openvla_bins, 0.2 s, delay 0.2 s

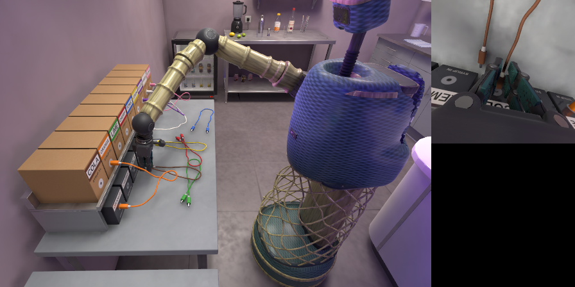R -315 103 1050, -13 79 61, 2 61 -79, 15. Base. Camera 1637, 1 -79 -61

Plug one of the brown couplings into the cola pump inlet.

126 128 128 128 128 128 0 128 128 128
